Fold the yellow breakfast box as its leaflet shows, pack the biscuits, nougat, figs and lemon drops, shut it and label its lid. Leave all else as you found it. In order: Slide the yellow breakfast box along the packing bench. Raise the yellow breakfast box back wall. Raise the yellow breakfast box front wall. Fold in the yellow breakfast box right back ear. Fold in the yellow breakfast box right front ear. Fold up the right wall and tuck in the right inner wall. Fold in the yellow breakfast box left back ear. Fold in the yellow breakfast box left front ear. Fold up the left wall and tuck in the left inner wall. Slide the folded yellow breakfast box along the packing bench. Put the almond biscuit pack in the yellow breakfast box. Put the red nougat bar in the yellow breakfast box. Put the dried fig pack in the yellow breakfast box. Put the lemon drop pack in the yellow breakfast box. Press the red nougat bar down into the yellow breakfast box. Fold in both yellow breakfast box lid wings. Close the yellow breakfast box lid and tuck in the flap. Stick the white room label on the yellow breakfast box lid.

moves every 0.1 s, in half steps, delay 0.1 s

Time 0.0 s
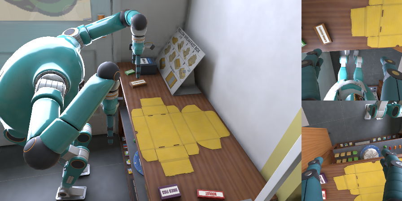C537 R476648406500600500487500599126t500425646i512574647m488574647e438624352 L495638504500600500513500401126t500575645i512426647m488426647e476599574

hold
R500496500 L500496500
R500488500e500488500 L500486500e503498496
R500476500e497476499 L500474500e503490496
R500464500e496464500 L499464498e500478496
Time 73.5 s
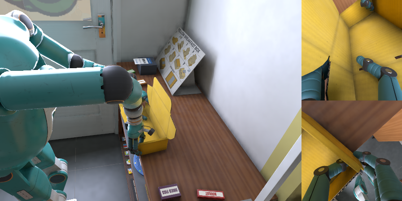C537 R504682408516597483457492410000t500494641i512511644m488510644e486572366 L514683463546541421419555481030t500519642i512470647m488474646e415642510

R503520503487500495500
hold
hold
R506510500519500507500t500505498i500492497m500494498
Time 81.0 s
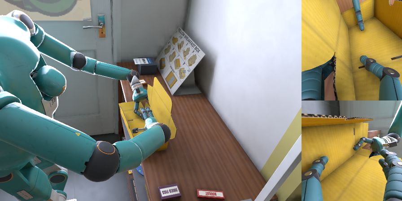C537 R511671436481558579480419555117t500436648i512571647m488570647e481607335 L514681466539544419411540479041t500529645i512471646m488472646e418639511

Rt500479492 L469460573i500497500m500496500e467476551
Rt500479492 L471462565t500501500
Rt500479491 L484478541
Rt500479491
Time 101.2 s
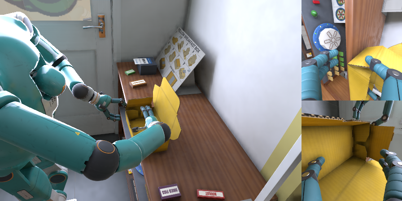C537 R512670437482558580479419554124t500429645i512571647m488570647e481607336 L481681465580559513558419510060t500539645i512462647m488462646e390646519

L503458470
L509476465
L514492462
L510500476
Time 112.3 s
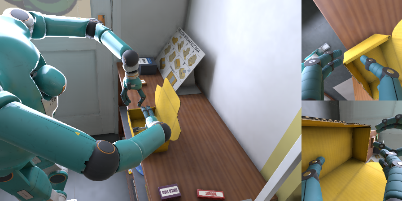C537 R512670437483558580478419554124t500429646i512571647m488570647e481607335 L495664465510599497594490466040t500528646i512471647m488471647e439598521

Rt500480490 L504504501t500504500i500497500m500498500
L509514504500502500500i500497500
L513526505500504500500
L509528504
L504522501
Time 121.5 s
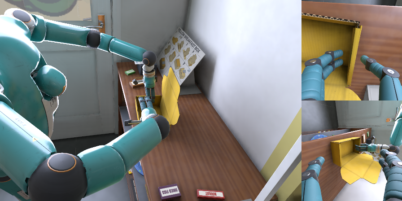C537 R508636409488557581485418555125t500428646i512571647m488570647e471582305 L514675490507600502477500597039t500529646i512472647m488472646e440608515

L500478500
L498442501
L490422516e493458529
R498500500 L472428536
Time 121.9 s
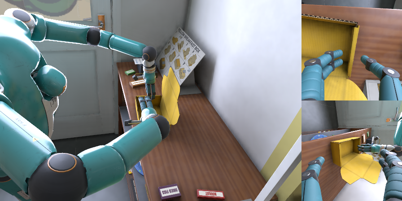C537 R508636409488557581485418555125t500428646i512571647m488570647e471582305 L513666491507600502477500597040t500529646i512472647m488472646e440606517

L459444556
L450458568
L449464572
L451466574
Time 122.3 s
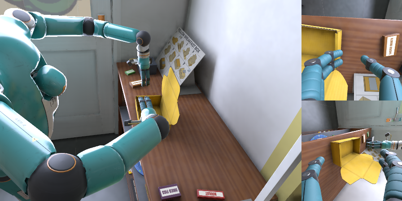C537 R508637409488557581485418555125t500428646i512571647m488570647e471582305 L504654504507600502476500597040t500529646i512472647m488472646e432598528

L463476557
L484490525
L499498506
hold
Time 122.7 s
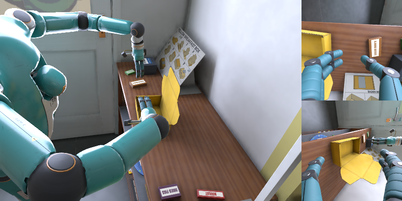C537 R508637409488557581485418555125t500428646i512571647m488570647e471582305 L498650513507600501477500597040t500529646i512472647m488472646e423595536

hold
hold
R497500497 B502501500
R495500495 L500500500 B503501500
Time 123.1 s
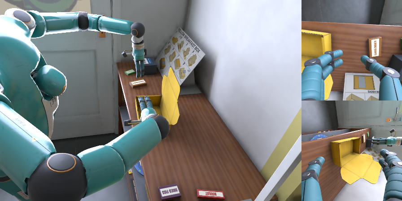C537 R508636409488557581485418555125t500428646i512571647m488570647e471582305 L498650513507600502477500597040t500529646i512472647m488472646e423595536

R493500494 B505502500
R489500493 B506503500
R488500491 B508504500
R486500490 B509504499
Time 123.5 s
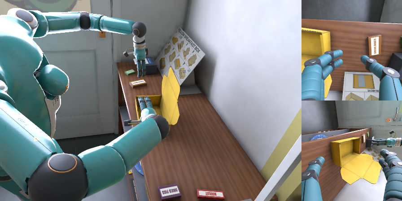C537 R508637409489557581485418555125t500428646i512571647m488570647e471581304 L500650515507600502477500597040t500529646i512472647m488472646e425595537

R483500487 B510504499
R481502485 B511505500
R479500485 B512505500
R477500484 B513506500
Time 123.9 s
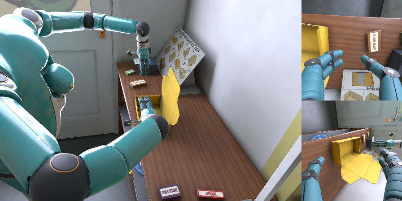C537 R508637409489557581485418555125t500428646i512571647m488570647e472581304 L504650518507600502477500597040t500529646i512472647m488472646e429595540

R478500482 B514506499
R476500482 B514506499
R476500482e482486483 B514506500
R474500481 B515507500
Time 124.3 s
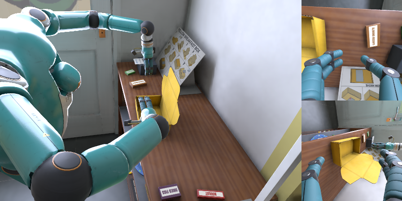C537 R508637409489557581485418555125t500428646i512571647m488570647e473579303 L510650522507600501477500597040t500529646i512472647m488472646e434595544

R475500484 B515507499
R477502484 B514506499
R476500482 B514506500
R476498480 B514506500
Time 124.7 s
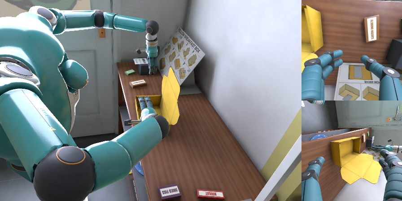C537 R508637409489557581485418556125t500428646i512571647m488570647e475577304 L516650526507600501477500597040t500529646i512472647m488472646e440595548

R477500484 B513506499
R481502487 B512505499
R481500487 B511504500
R483500486 B510504500
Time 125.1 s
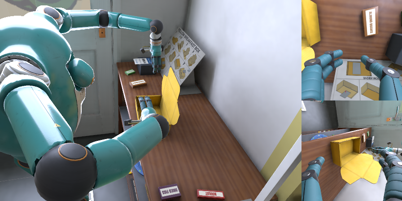C537 R508637409489557581485418556125t500428646i512571647m488570647e475575304 L521650529507600501477500597040t500529646i512472647m488472646e445595552

R486500488 B508504500
R488498491 B507503500
R489500493 B506503500
R493500494 B504502500
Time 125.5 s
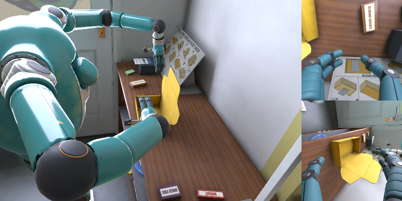C537 R508636409489557581485418556125t500428646i512571647m488570647e475574305 L524650532507600501477500597040t500529646i512472647m488472646e449595554

R495500497 B502501500
hold
hold
hold
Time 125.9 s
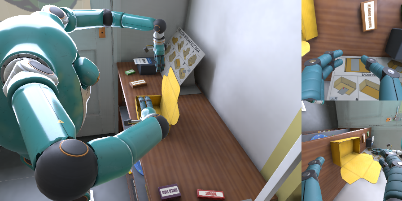C537 R508636409489557581485418555125t500428646i512571647m488570647e475574305 L525650532507600501477500597040t500529646i512472647m488472646e450595555

hold
R542514473483506496500t500503500i500497500m500497500 L482504506500496502500t500504500i500497500m500497500
R584528444465512493500t500512500i500488500m500489500 L462506511500490502500t500512500i500488500m500488500
R600530436459514492500i500488500m500489500 L453504515499488504500t500520500i500480500m500480500
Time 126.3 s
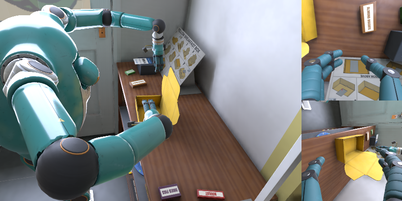C537 R514639405493564576486424563122t500430646i512569647m488569647e476573306 L522651533506600502475500597043t500531646i512471647m488471646e449595556

R601528438459512492500t500510500i500489500m500489500 L453502515497488503500t500518500i500482500m500482500
R600528438459514492500t500506500i500489500m500489500 L455502516497490503500m500488500
R596528435457514492500t500505500i500488500m500489500e536490531 L457502516499490504500
R596526435457514492500t500505500i500489500m500489500e540492537 L457504514499488504500
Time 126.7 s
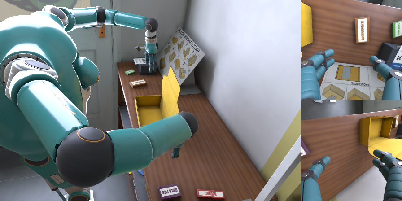C537 R536646390503585553490447584094t500442646i512554647m488554647e482571310 L512651536504600501467501594080t500550646i512452647m488452647e440594561

R599528433457514492500t500506500i500489500m500489500e541500541 L456510512499490504500
R599534431457514492500t500508500i500489500m500489500e546508546 L458518510499490504500
R603532432459512490500t500509500i500495500m500496500e549512553 L462520513500490502500
R600542434459512492500t500509500i500495500m500495500e552522564 L462530513497492503500
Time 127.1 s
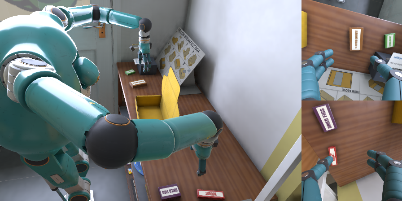C537 R558652374512597523497477597074t500450646i512540647m488541647e491571319 L502654539501600501459500591082t500550646i512451647m488451647e432593564

R595536439461512491500t500509500m500496500e547524567 L467524510498492501500
R559522461475508494500t500499500i500499500m500499500e530516544 L480516507
R520510486t500504499i500493499m500493499
R502502499497500497500i500499500m500499500 L498500500
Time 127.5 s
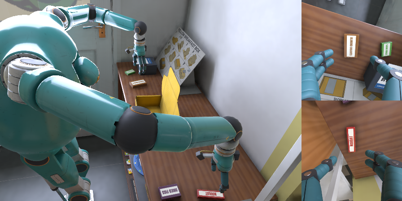C537 R574659363516599500503499600064t500457646i512538647m488538647e501576331 L497659541500600500455500589082t500550646i512451647m488451647e426593566

hold
Rt500503500i500499500m500499500
Ri500501500m500501500
Ri500501500
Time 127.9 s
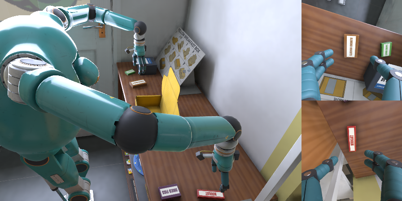C537 R574659363518598500503500600058t500461645i512536647m488536647e501576331 L496658541500600500455500589082t500550646i512451647m488451647e426593567

hold
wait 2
L505544497
L510586494501498502500
L507590496
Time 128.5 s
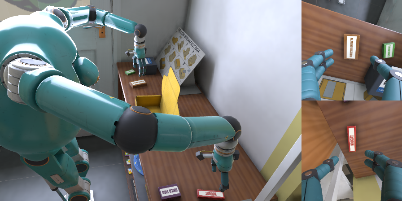C537 R574659363518598500503500600058t500462645i512537647m488537647e501576331 L497665541500600500455500589082t500550646i512451647m488451647e426595566

R500498500 L504574499
L502564500
L500556500
L500532500
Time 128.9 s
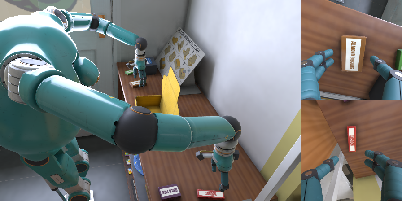C537 R574659363518598500503500600058t500462645i512537647m488537647e501576331 L498681541499600500454499589082t500550646i512451647m488451647e429605563

hold
hold
hold
Lt500494500i500504500m500504500
Lt500486500i500512500m500512500
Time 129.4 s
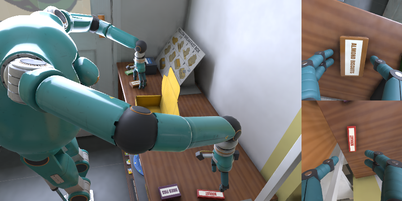C537 R574659363518598500503500600058t500462645i512537647m488537647e501576331 L498684541499600500454499589082t500550646i512451647m488451647e429607562

Lt500487500i500512500
Li500512500m500512500
Lt500491500i500511500m500511500
Lt500496500i500503500m500503500
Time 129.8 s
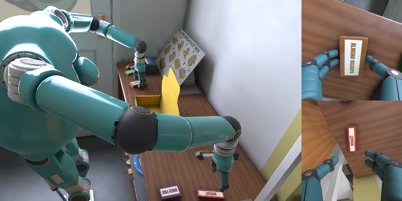C537 R574659363518598500503500600058t500462645i512537647m488537647e501576331 L498684541499600500454499589056t500537646i512464647m488464647e429607562

Lt500490498i500506499m500506499
Lt500485496i500510498m500510498
Lt500484496i500512497m500511497
Lt500484496i500514497m500513497
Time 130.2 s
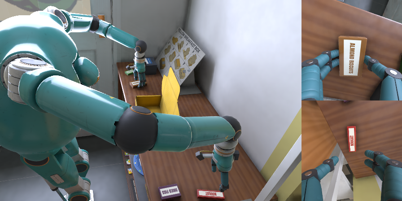C537 R574659363518598500503500600058t500462645i512537647m488537647e501576331 L498684541499600500454499589050t500533645i512466647m488466647e429607562

hold
hold
L500494500
L500462500
L500424500
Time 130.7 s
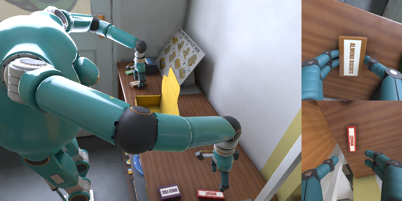C537 R574659363518598500503500600058t500462645i512537647m488537647e501576331 L498683541499600500454499589049t500533645i512467646m488467646e429606562

L500404498
L499400496500502500500
L502410482500508500500
L509428463500516502500
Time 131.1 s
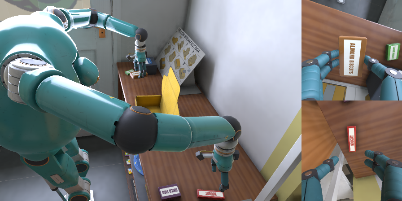C537 R574659363518598500503500600058t500462645i512537647m488537647e501576331 L498664540500600501455500589049t500533645i512467646m488467646e428597565

L522454435500528502500e545490486
L531480415500536500500e560506475
L533494407500532500500e565516470
L529498408500524500500
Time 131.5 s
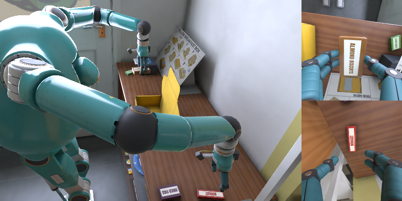C537 R574659363518598500503500600058t500462645i512537647m488537647e501576331 L502653527500600501473499596049t500533645i512467646m488467646e436595563

L527504408500514500500
L527508408
L529514404
L530514402
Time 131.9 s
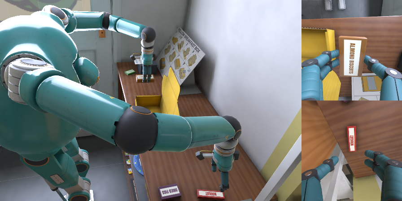C537 R574658363518598500503500600058t500462645i512537647m488537647e501576331 L508654506500600501484499599049t500533645i512467646m488467646e450600554

L530514402
L528514404
L529512406
L529506414
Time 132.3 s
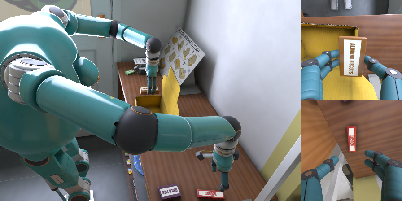C537 R574659363518598500503500600058t500462645i512537647m488537647e501576331 L514657485499600501484499599049t500533645i512467646m488467646e464605539

L517502448
L504500483
hold
L500500502
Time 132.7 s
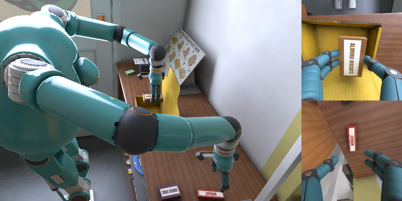C537 R574659363518598500503500600058t500462645i512537647m488537647e501576331 L518658473499600501484499599049t500533645i512467646m488467646e471606530

L500508500
L498546500498502500500
L496584499
L496592501498500500500
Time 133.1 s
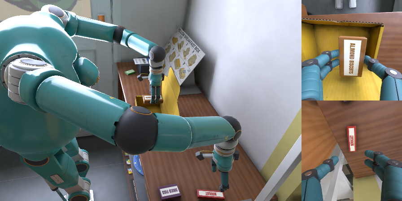C537 R574659363518598500503500600058t500462645i512537647m488537647e501576331 L518662473500600500485500599049t500533645i512467646m488467646e470608530

L498580501
L498564500
L500548498
L500524498
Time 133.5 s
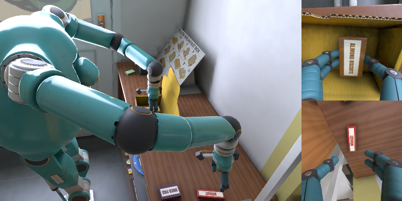C537 R574659363518598500503500600058t500462645i512537647m488537647e501576331 L517681473500600500485500599049t500533645i512467646m488467646e467617528

hold
hold
Lt500488498i500510499m500509499
Lt500496500i500503500m500503500
Lt500501500i500499500m500499500
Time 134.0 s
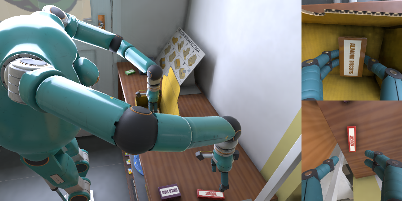C537 R574659363518598500503500600058t500462645i512537647m488537647e501576331 L517683473500600500485500599050t500534645i512467646m488467646e466618527

L500504502t500502500i500498500m500498500
Lt500503500i500497500m500497500
Lt500504500i500496500m500496500
Lt500509500i500492500m500493500
Lt500509500i500494500
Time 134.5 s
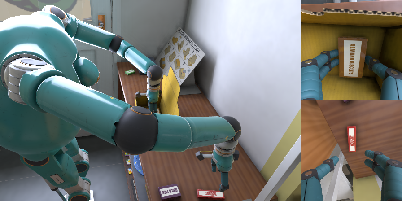C537 R574659363518598500503500600058t500462645i512537647m488537647e501576331 L517684473500600500485500599056t500537645i512464646m488464646e466618527

Lt500508500
Lt500505500
L500498500
L500496500
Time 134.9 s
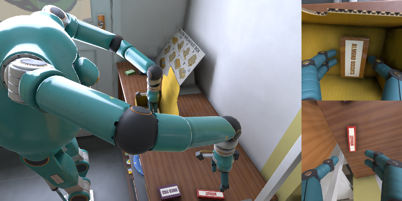C537 R574659363518598500503500600058t500462645i512537647m488537647e501576331 L517684473500600499485501599071t500546645i512458646m488458646e466618527

L500488500
L498454501t500499500
L496416501t500498500
L495400503t500497500e512448519
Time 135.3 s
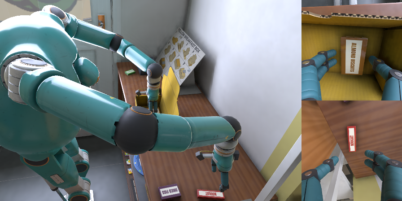C537 R574659363518598500503500600058t500462645i512537647m488537647e501576331 L517679473500600499485501599072t500547645i512458646m488458646e467616529

L490402514t500497500
L479424551
L467450587
L458468605
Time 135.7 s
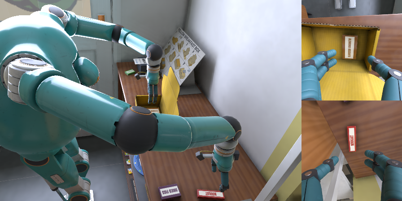C537 R574659362518598500503500600058t500462645i512537647m488537647e501576331 L514659478501600500485500599069t500544645i512458646m488458646e466606536

L457474611
L459478611500498500500
L461480608500494500500
L461488608502488499500
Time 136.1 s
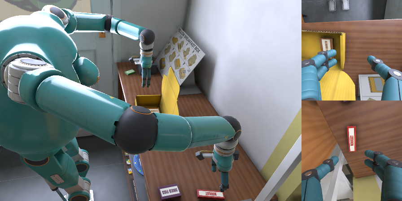C537 R574659363518598500503500600058t500462645i512537647m488537647e501576331 L505652502501600499484501599069t500544645i512458646m488458646e450600554

L459496607503482495500
L458504613504476493500
L459510618504472493500
L458512615504470493500
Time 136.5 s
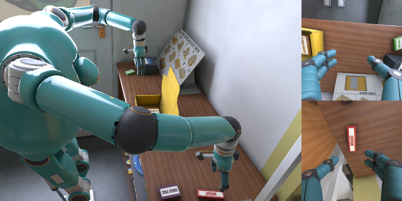C537 R574659363518598500503500600058t500462645i512537647m488537647e501576331 L497651527505600501471500596069t500544645i512458646m488458646e430593565

L454512614504468493500
L456510613504470491500
L459508609506470491500
L461508608506470493500
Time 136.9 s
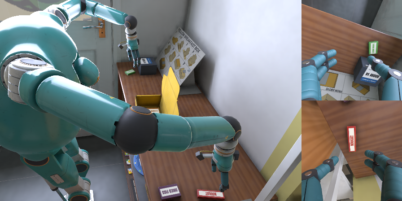C537 R574659363518598500503500600058t500462645i512537647m488537647e501576331 L487654553510599506450500586069t500544645i512458646m488458646e411584570

L465510603504472493500
L481506563503484495500
L493502521
hold
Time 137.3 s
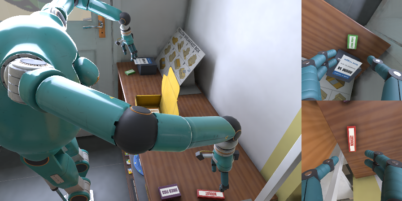C537 R574659363518598500503500600058t500462645i512537647m488537647e501576331 L481655573513599511434501576069t500544645i512458646m488458646e401576570

L500500498500500500500
hold
R500506502
R495542503
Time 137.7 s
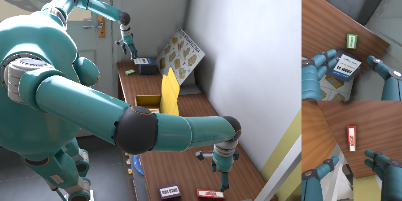C537 R574659363518598500503500600058t500462645i512537647m488537647e501576331 L481655573514598511434501575069t500544645i512458646m488458646e401576570

R491578502
R491584504
R495574505500500500500
R500562502
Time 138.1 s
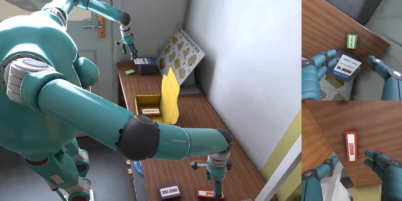C537 R573674363517598500503500600058t500462645i512537647m488537647e502583333 L481655573514598511434501575069t500544645i512458646m488458646e401576570

R502550500
R502528500
R500510500
Re501494502
